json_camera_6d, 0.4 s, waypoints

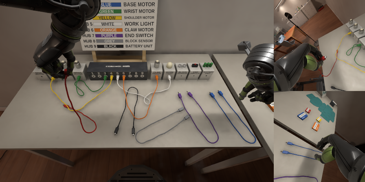R 428 24 497, 0 59 81, 100 1 0, 23, tips 15 28 125, 24 66 126, 6 65 126, -10 41 66, -21 39 60. L -213 -56 388, -1 59 81, 98 -17 14, 5, tips 16 -39 123, 23 -61 125, 6 -58 124, -10 -43 56, -22 -42 50. Base. Head 0 52. Camera 551, 0 -62 -79
{"right": {"position": [0.428, 0.024, 0.497], "rotation": [0.006, -0.807, 0.591, 1.000, 0.007, -0.002], "gripper": 0.023, "thumb": [0.015, 0.028, 0.125], "index": [0.024, 0.066, 0.126], "middle": [0.006, 0.065, 0.126], "ring": [-0.010, 0.041, 0.066], "little": [-0.021, 0.039, 0.060]}, "left": {"position": [-0.213, -0.056, 0.388], "rotation": [-0.216, -0.789, 0.575, 0.976, -0.168, 0.137], "gripper": 0.005, "thumb": [0.016, -0.039, 0.123], "index": [0.023, -0.061, 0.125], "middle": [0.006, -0.058, 0.124], "ring": [-0.010, -0.043, 0.056], "little": [-0.022, -0.042, 0.050]}, "base": [0.000, 0.000, 0.000], "head": [0.000, 0.906]}

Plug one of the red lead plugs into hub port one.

{"right": {"position": [0.427, 0.024, 0.497], "rotation": [0.006, -0.807, 0.590, 1.000, 0.006, -0.003], "gripper": 0.022, "thumb": [0.015, 0.028, 0.125], "index": [0.023, 0.066, 0.126], "middle": [0.006, 0.065, 0.125], "ring": [-0.010, 0.041, 0.066], "little": [-0.021, 0.039, 0.060]}, "left": {"position": [-0.211, -0.087, 0.351], "rotation": [0.045, -0.837, 0.546, 0.999, 0.038, -0.025], "gripper": 0.000, "thumb": [0.018, -0.061, 0.113], "index": [0.021, -0.048, 0.120], "middle": [0.006, -0.047, 0.119], "ring": [-0.010, -0.042, 0.056], "little": [-0.021, -0.042, 0.051]}, "base": [0.000, 0.000, 0.000], "head": [-0.001, 0.906]}
